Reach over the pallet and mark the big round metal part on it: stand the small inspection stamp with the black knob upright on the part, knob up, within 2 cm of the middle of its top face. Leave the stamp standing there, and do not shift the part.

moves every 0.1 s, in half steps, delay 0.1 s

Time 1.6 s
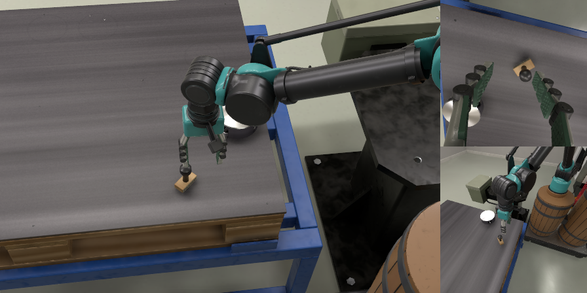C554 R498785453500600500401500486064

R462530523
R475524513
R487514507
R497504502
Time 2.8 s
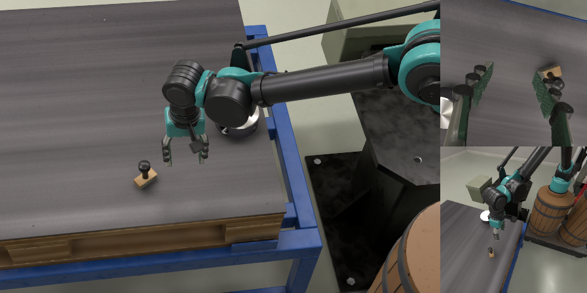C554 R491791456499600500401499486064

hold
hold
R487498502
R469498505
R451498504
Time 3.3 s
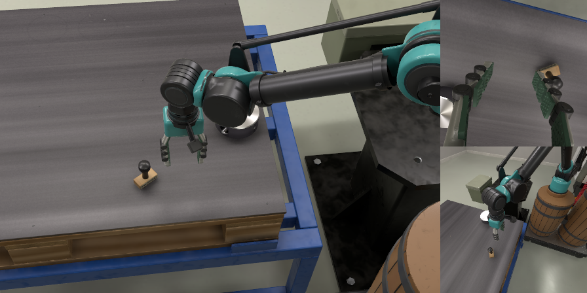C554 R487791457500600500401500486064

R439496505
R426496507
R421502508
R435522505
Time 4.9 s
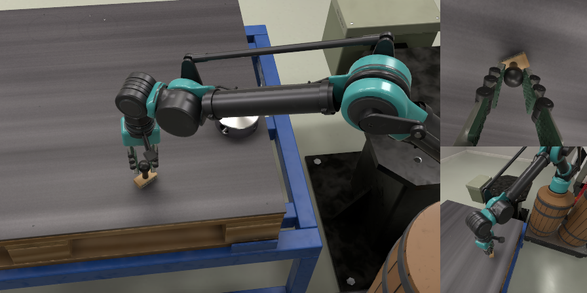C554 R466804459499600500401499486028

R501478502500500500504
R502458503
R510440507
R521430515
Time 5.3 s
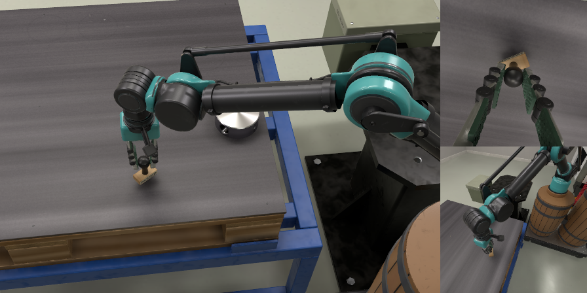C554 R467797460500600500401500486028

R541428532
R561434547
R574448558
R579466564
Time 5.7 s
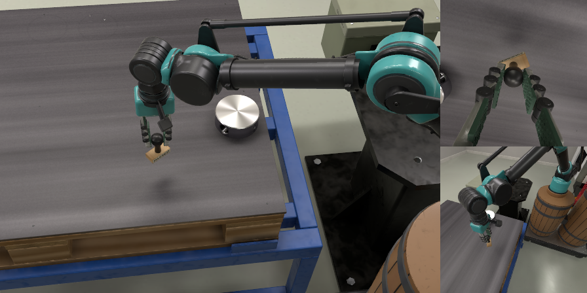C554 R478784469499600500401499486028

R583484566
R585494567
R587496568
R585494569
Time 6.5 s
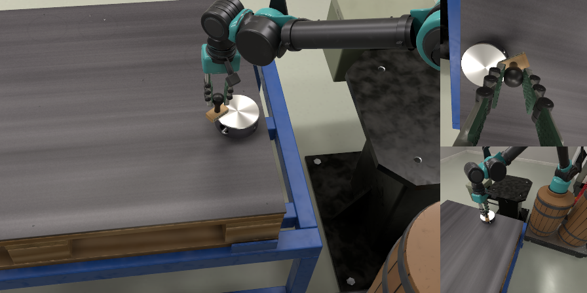C554 R514783500499600499401499486028

R561508547
R545512534
R527516520
R514516509
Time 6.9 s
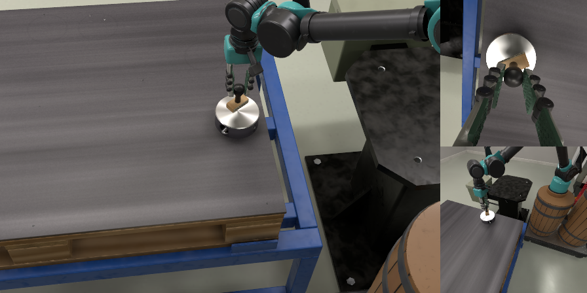C554 R524786508499600500401499486028

R504508502
R502500499
hold
hold
hold
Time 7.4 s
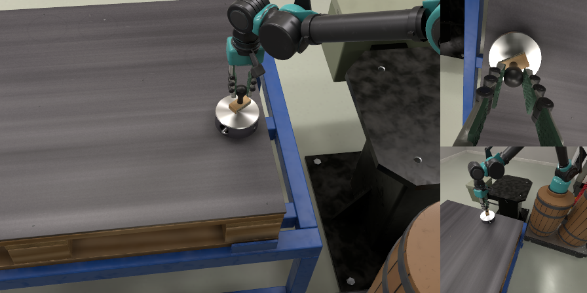C554 R524788508499600500401499486028

hold
hold
R499496498
hold
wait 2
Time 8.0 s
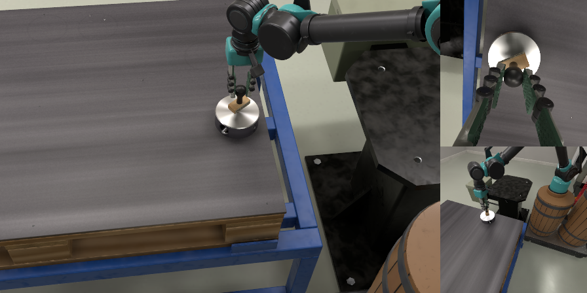C554 R524788508499600500401499486028

R502498499
R500502497
R499506498
R498506501
R498506501
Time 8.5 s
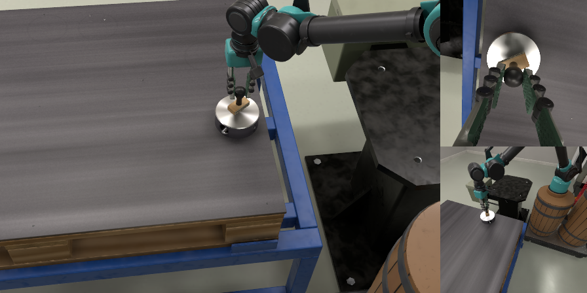C554 R523789508499600500401499486028

R498506501
R499506498
R500506500
R500506500
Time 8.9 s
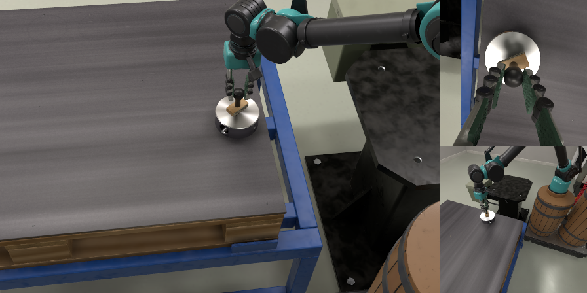C554 R523792508499600500401499486028

R502506499
R503508498
R502508499
R502496499
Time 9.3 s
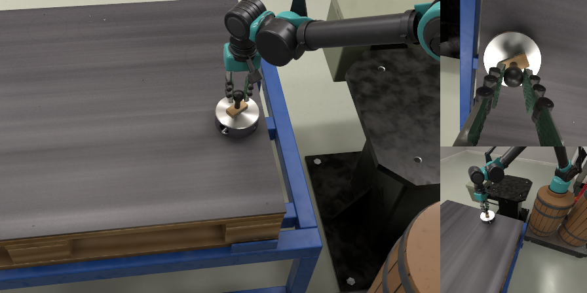C554 R523793508499600500401499486028

hold
hold
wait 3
R503496500500500500528
hold
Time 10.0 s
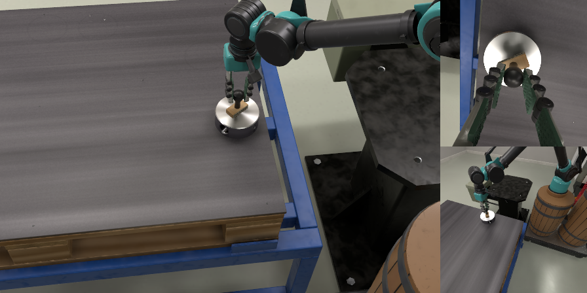C554 R523793508499600500401499486028

hold
hold
hold
hold
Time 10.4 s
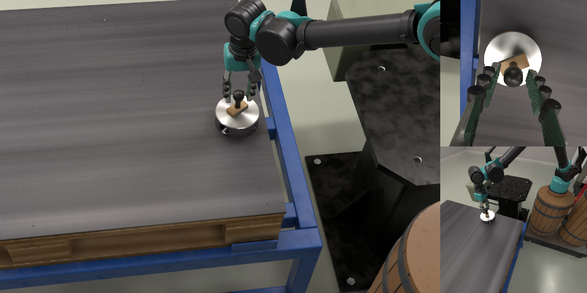C554 R523793508500600500401500486055

R502492499500500500540
R502480499500500500540
R502464499501500502540
R500446500501500502540
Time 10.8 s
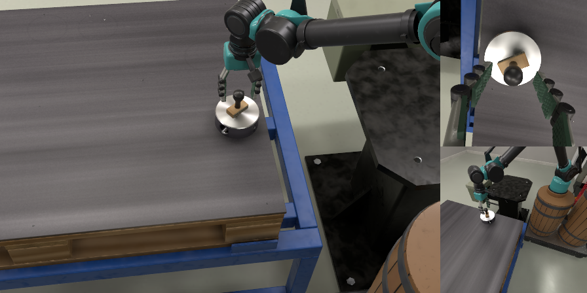C554 R523790509500600500401500486079

R499432498500500500530
R500420497
R502414496
R503422498
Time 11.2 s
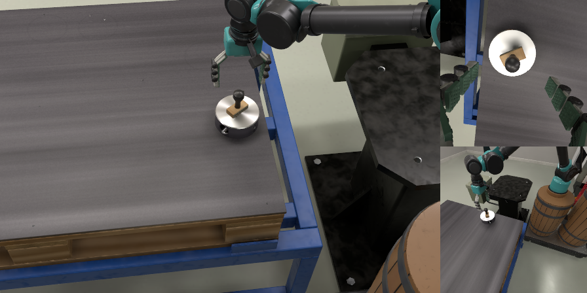C554 R523776508500600500401500486112

R504436499
R504450499
R504466499
R503482500
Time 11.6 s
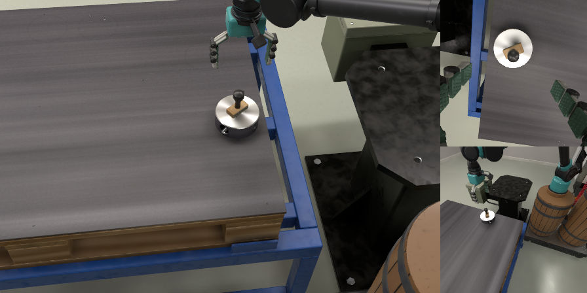C554 R523763508500600500401499486116

hold
R502496499
hold
hold
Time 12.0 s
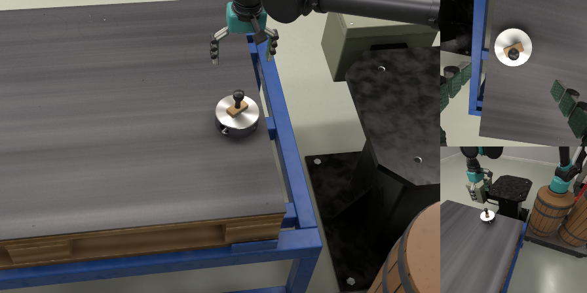C554 R523762509499600500401499486116

hold
hold
hold
hold
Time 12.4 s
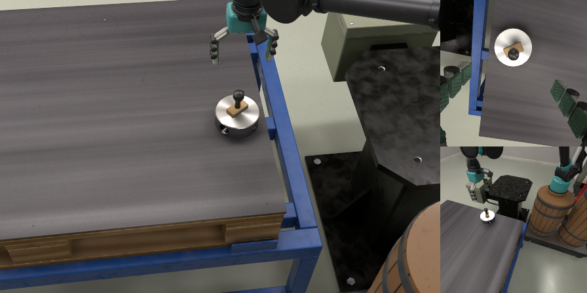C554 R523762508499600500401499486116

hold
hold
hold
hold
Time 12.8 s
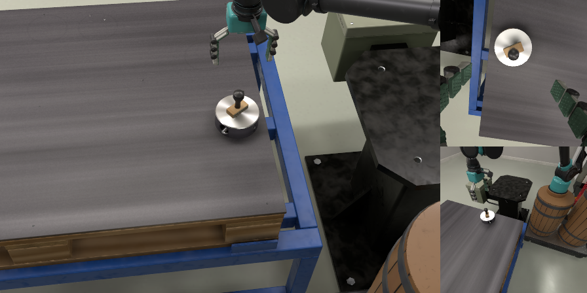C554 R523762508499600500401499486116

done
